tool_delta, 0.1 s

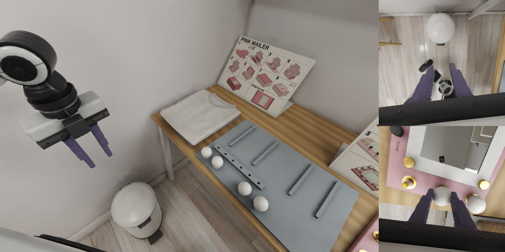R 701 524 -164, 0 100 0, 78 0 63, 41. L -236 362 233, 0 100 0, 69 0 72, 36. Base. Camera 586, 0 73 69, 100 0 0

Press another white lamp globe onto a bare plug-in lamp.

R500500503500500500491 B500500500
